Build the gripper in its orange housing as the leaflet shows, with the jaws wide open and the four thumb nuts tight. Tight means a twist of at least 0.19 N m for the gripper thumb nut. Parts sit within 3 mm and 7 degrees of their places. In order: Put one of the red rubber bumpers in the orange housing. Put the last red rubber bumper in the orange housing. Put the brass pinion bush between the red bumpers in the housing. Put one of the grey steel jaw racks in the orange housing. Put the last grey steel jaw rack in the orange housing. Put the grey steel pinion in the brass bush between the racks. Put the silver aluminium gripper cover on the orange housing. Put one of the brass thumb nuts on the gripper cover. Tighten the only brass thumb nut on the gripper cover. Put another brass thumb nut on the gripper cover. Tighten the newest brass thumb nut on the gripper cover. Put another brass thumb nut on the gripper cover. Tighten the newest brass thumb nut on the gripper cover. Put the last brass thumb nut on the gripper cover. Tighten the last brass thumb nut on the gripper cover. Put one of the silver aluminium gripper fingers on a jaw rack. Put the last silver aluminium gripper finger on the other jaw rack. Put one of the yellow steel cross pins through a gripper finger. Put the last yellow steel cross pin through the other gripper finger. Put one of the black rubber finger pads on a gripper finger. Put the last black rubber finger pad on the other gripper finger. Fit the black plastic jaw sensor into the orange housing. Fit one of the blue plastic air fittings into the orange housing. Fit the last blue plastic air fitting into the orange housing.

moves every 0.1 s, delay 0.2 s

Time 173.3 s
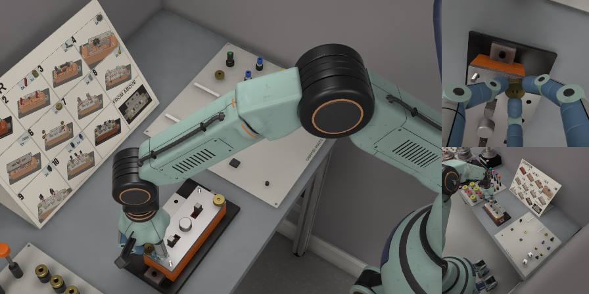C554 R468771385501600500444500583019t500483647i515509647m484508647e540661390

R500500500500555501500
R500500500500555500500
R500500500500556500500
R500500500500555500500i489493494m511494494
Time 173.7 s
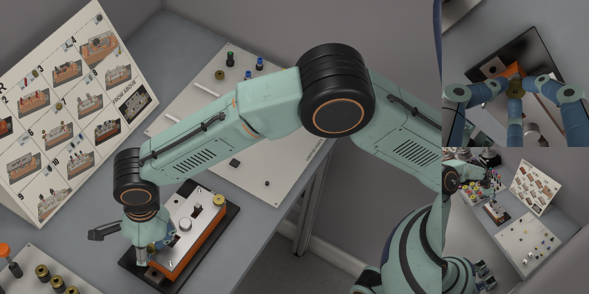C554 R468771385500600500533500594019t500483647i515509647m484509647e540660390

R500500500500549500500
R500500500500540500500
R500500500500525500500
R500500500500511500500
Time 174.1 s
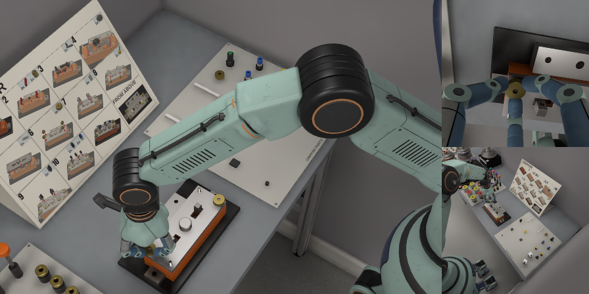C554 R468771385500600500590499545019t500483647i515508647m485509646e540661390

Rt500506497i492496496m507495497
hold
hold
Rt500503499i496498498m504498498
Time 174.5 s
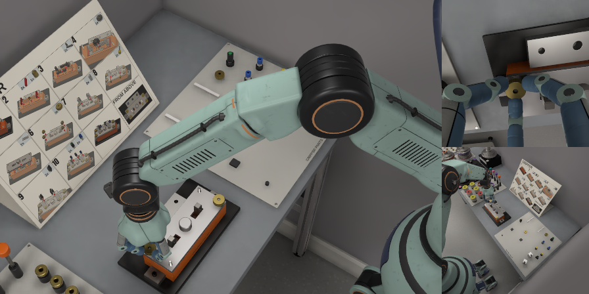C554 R468771385500600500595499530022t500481647i517509647m484510647e540661390

Rt500500501i500499500m501500500
Rt500498500i502501500m498501500
Rt500497500i503502500m497502500
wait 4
R500498500500493500500
R500496500500481500500t500499500
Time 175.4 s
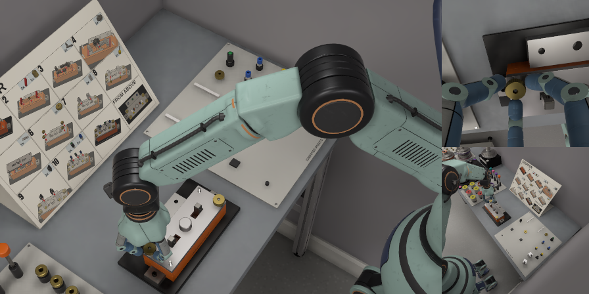C554 R468771385500600500595499530027t500479647i519511647m481511647e540661390

R500496500500468500500
R500498500500455500500
R500500500500448500500
R500500500500445500500
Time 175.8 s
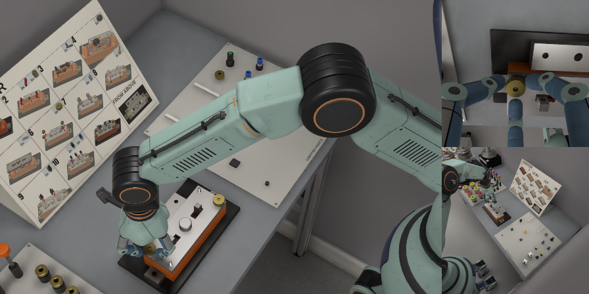C554 R468769385500600500579500562028t500478647i519511647m481511647e541660390

R500500500500444500500
R500500500500444500500
R500500500500445500500
R500500500500446500500
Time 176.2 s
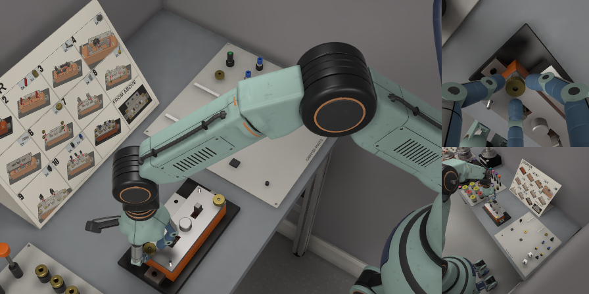C554 R468769385500600500508500600028t500478647i519511647m481511647e541660390

R500500500500446500500
R500500500500445500500
R500500500500444500500
R500500500500444500500
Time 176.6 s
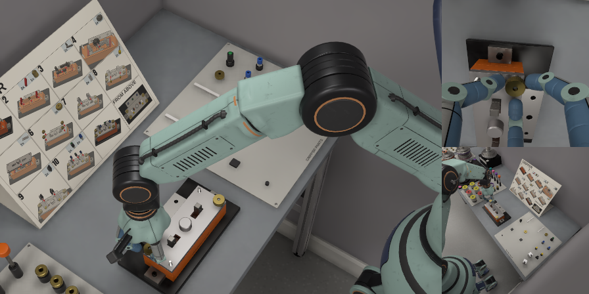C554 R468769385500600500432500574028t500478647i519511647m481511647e541660390

R500500500501445500500
R500500500501445500500
R500500500500445500500
R500500500500444500500
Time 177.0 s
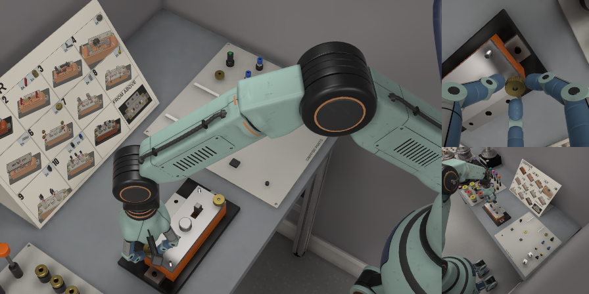C554 R468769385500600500400500499028t500478647i519511647m481511647e541660390

R500500500500444500500
R500500500500444500500
R500500500501445500500
R500500500501445500500
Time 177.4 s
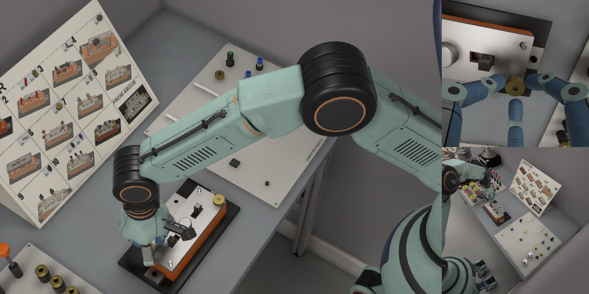C554 R468769385500600500434500425028t500478647i519511647m481511647e541660390

R500500500500445500500
R500500500500445500500
R500500500500444500500
R500500500501445500500
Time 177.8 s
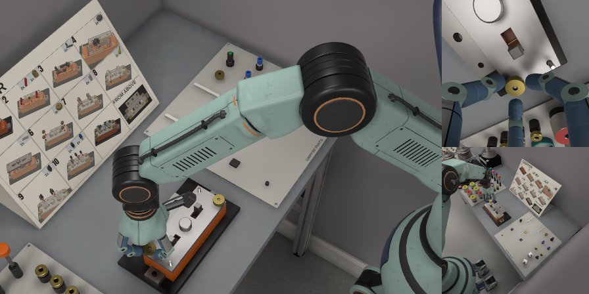C554 R468769385500600500510500401028t500478647i519511647m481511647e541660390

R500500500501446500500
R500500499500446500500
R500502500500450500500
R500504500500460500500
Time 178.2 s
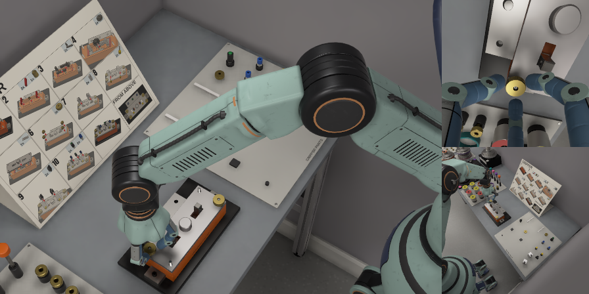C554 R468769385501600500580500440028t500478647i519511647m481511647e541660390

R500504500500474500500
R500502500500489500500
hold
hold
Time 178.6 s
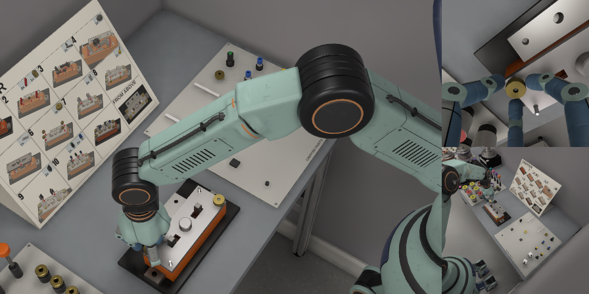C554 R468771385501600500599499488028t500478647i519511647m481511647e540661390

Rt500506500i495497500m505497500
hold
Rt500506500i494497500m505497500
Rt500502499i497499499m502498499
R500500500t500505497i493496496m506496496
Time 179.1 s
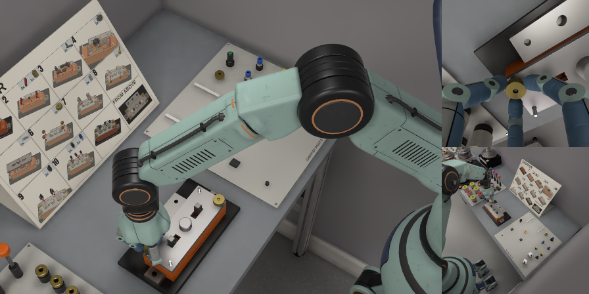C554 R468771385501600500599499488021t500482648i517509648m484510648e540661390

Rt500509495i489494493m510494494
R500500500500502500500t500510495i487493493m512493493
R500499500500512500500i488493494m511493494
R500499500500525500500t500509496
R500499500500540500500
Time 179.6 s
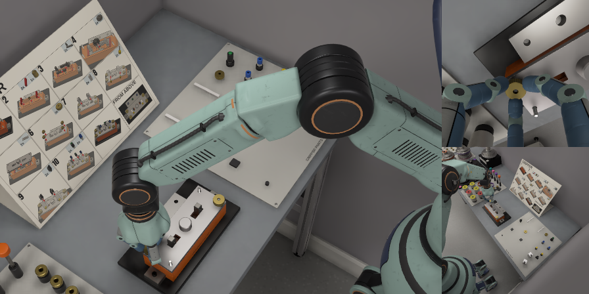C554 R468771385501600500599499484019t500483646i516509647m485509646e540661390

R500499500500550500500
R500499500500554500500
R500499500500554500500
R500499500500554500500
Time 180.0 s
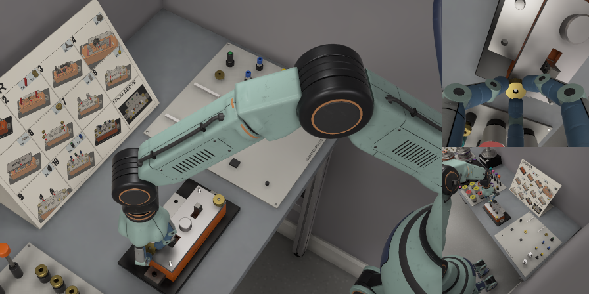C554 R468771385501600500570500429019t500483646i516508647m485509646e540661390

R500500500500556500500
R500500500500556500500
R500499500500555500500
R500499499500556500500
